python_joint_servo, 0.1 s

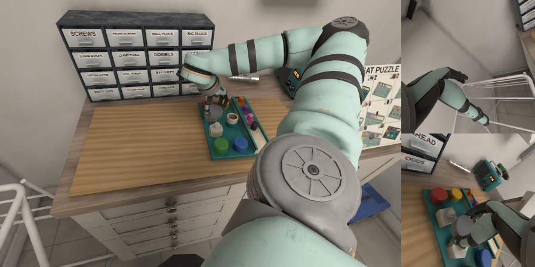R joints 98 105 -106 121 -147 118 -82, 344 -503 104, 0 1 -100, -23 -97 -1, 46, tips 13 10 105, 21 68 105, 5 69 105. L joints 115 75 -68 105 125 -108 91, 480 202 369, 0 0 -100, -100 0 0, 81, tips 13 10 103, 18 -89 104, 3 -90 105. Torso joints 271. Base. Head -52 42. Camera 94 -66 490, 39 -58 -71, -78 -62 8
right.servo_j([1.707, 1.839, -1.843, 2.119, -2.572, 2.068, -1.427])
right.gripper.move(0.046)
right.move_thumb(0.013, 0.010, 0.105)
right.move_index(0.021, 0.068, 0.105)
right.move_middle(0.005, 0.069, 0.105)
left.servo_j([2.001, 1.317, -1.182, 1.832, 2.190, -1.892, 1.595])
left.gripper.move(0.081)
left.move_thumb(0.013, 0.010, 0.103)
left.move_index(0.018, -0.089, 0.104)
left.move_middle(0.003, -0.090, 0.105)
torso.move(0.271)
base.move(0.000, 0.000, 0.000)
head.move(-0.899, 0.738)

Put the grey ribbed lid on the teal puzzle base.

right.servo_j([1.674, 1.973, -1.852, 2.135, -2.596, 1.999, -1.492])
right.gripper.move(0.032)
right.move_thumb(0.014, 0.026, 0.103)
right.move_index(0.020, 0.059, 0.104)
right.move_middle(0.005, 0.061, 0.104)
left.servo_j([2.000, 1.315, -1.183, 1.830, 2.189, -1.892, 1.594])
head.move(-0.897, 0.737)
